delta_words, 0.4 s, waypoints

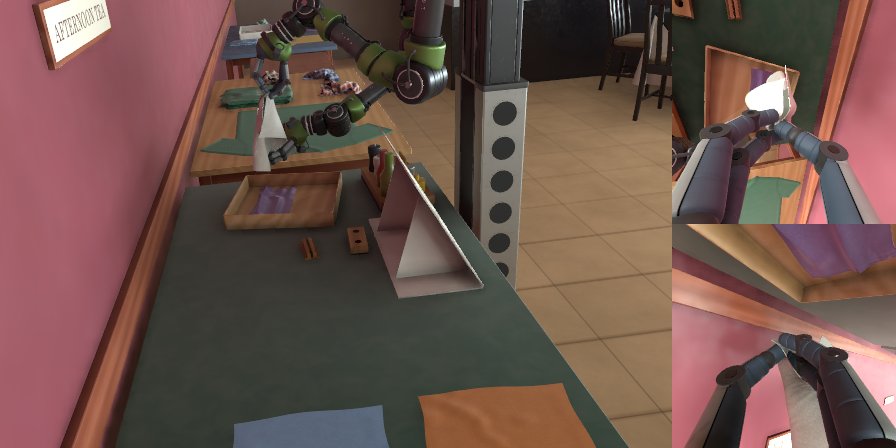R -244 579 1714, -74 43 -52, 66 31 -69, 0, tips 0 -4 146, 12 3 147, -12 3 148. L -210 376 1640, -29 96 -3, -95 -29 -9, 0, tips 0 -2 143, 12 -14 144, -12 -4 147. Base. Camera 743, -3 42 90, 100 7 0

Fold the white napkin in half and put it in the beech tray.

R right 2 up 21 away 25 tipaway 5 cw 2 tipright 6 open 1t500520488i500485492m500481491 L left 1 down 11 near 7 ccw 1 tipright 1t500489494i500503499m500515493 B500500500
